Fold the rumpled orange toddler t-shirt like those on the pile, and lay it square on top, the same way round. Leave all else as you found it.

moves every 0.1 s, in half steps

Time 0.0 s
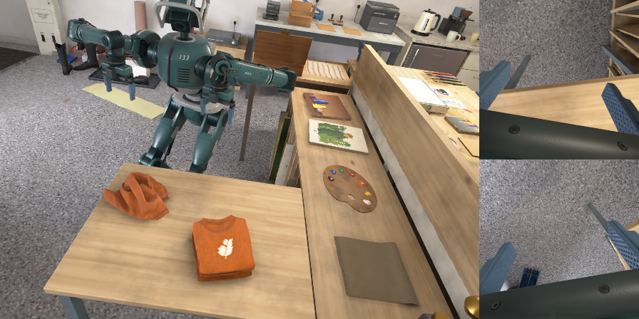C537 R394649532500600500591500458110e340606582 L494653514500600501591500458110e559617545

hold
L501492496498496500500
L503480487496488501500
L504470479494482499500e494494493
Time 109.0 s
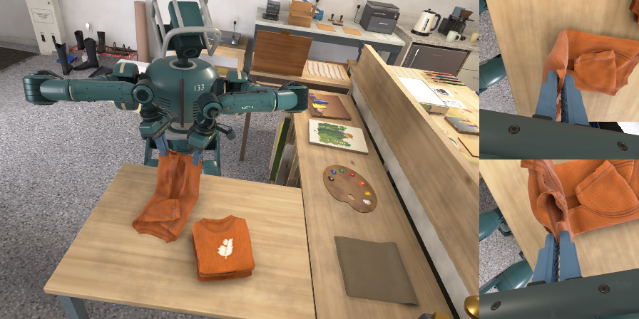C537 R456657452527596490473498404004e367610457 L484658446486599502473498404007e558605481

R488502453504500499500 L485502450
R486502452504500499500 L485504450503500497500e464500477
R486504452504500499500 L485504450504498499500
R486512452505500497500 L485512448504498499500
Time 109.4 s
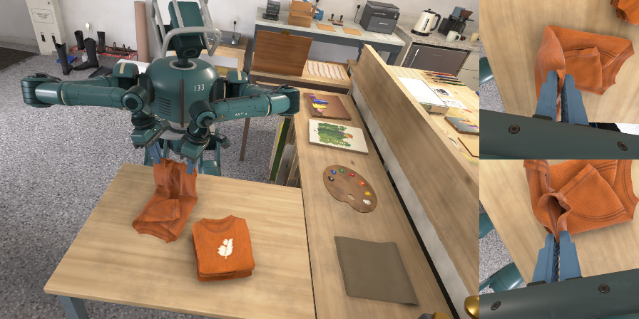C537 R453658442528596493473501404004e364613457 L481658435487599505473501404007e550606475

R488518452 L485520448504500499500
R487526450506500499500 L485528448503500497500
R488532452506500499500 L485532448503500497500
R488536455 L485536450504500499500
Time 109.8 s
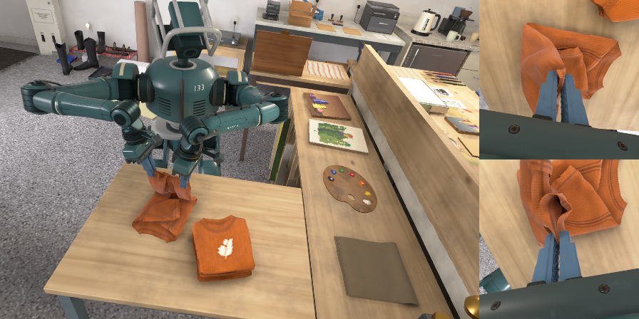C537 R450664432529596497473505404004e363618456 L478665424488599509473505404007e542610469

R489536457503500497500 L488536453504500499500e459524478
R489538459503500497500 L489538459504500499500e459520482
R488540464506502499500 L488538462504500499500
R491540467506502499500 L488540464504500499500
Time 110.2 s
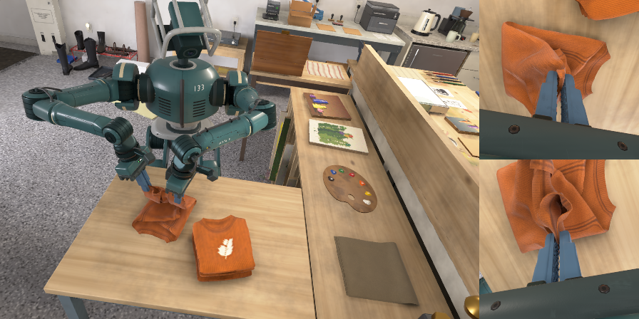C537 R448672425530595500473508404004e363623456 L476672417489599512473509404007e532615465

R493540469504500499500 L490542465
R494542473504500499500 L491544469502500500500
R493542477504500499500 L492542473504500499500
R494542481503500497500 L493542479
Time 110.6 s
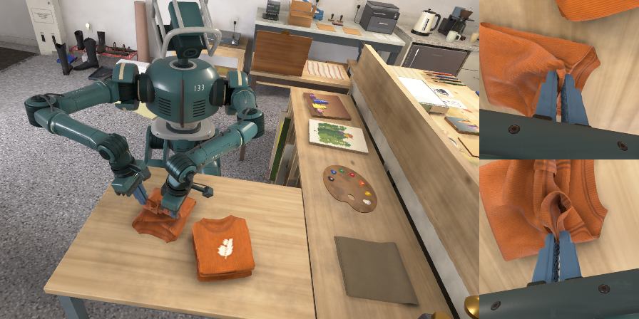C537 R446682418531595503473512404004e364628454 L474682410490598516473512405007e524622462

R496540482 L494540483502500498500
R497536486502500500500 L497536486
R498536490 L497534488502500500500
R498532492502500500500e505510497 L498532490
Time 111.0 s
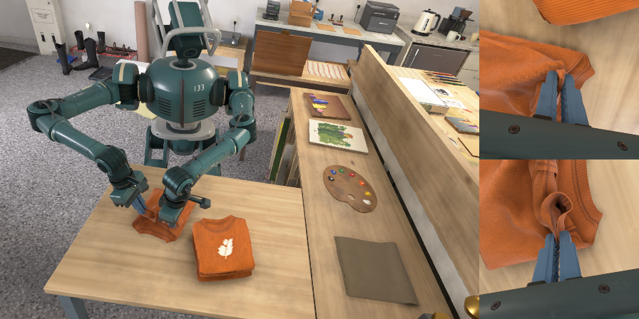C537 R446690416531595504473513405004e365632454 L473690407490598517473514405007e519628461

R499528494e505506497 L498528492
R499516496 L499518496
R500506500
hold
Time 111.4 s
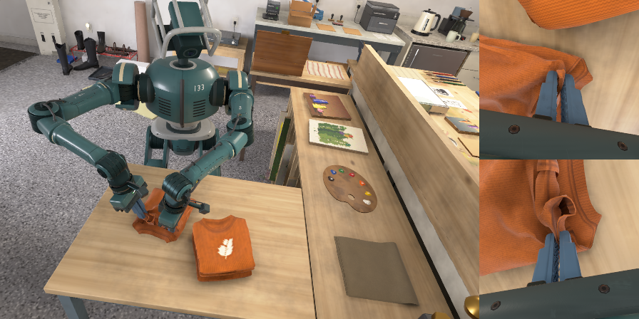C537 R446692415531595504473513405004e366633453 L473693406490598517473514405007e517631461

R500500500502500500500
R500500500
hold
hold
R500500498500500500510 L500500498
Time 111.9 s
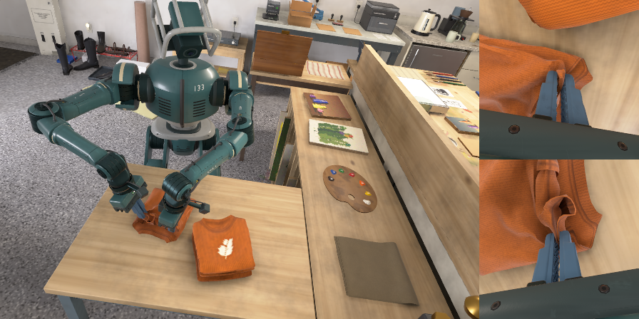C537 R446692415531595505473514405004e366633453 L473693406490598517473514405007e517631461

R501502496500500500511 L499502496502498500509
R501504496 L499504494
R501504496500500500507 L499504494500500500509
R501504496 L499502494
